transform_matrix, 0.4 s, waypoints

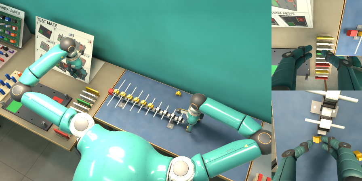R 400 -170 49, -2 5 -100, 97 23 0, 22, tips 0 -20 146, 12 19 147, -12 19 147. L 368 457 168, 0 0 -100, -3 -100 0, 24, tips 0 21 146, 12 -20 147, -12 -20 147. Base. Camera -244 -263 1262, 49 30 -82, 45 -89 -5
right matrix: -0.229 0.973 -0.017 0.400 0.972 0.230 0.053 -0.170 0.055 -0.004 -0.998 0.049; gripper: 0.022; thumb: 0.000 -0.020 0.146; index: 0.012 0.019 0.147; middle: -0.012 0.019 0.147
left matrix: 0.999 -0.035 0.000 0.368 -0.035 -0.999 0.002 0.457 0.000 -0.002 -1.000 0.168; gripper: 0.024; thumb: 0.000 0.021 0.146; index: 0.012 -0.020 0.147; middle: -0.012 -0.020 0.147
base: 0.000 0.000 0.000

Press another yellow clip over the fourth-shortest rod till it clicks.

right matrix: -0.230 0.973 -0.015 0.400 0.972 0.230 0.054 -0.170 0.056 -0.003 -0.998 0.036; gripper: 0.011; thumb: 0.000 -0.014 0.146; index: 0.012 0.014 0.147; middle: -0.012 0.014 0.147
left matrix: 0.999 -0.034 -0.002 0.368 -0.034 -0.999 0.002 0.456 -0.002 -0.001 -1.000 0.168; thumb: 0.000 0.021 0.145; index: 0.012 -0.019 0.147
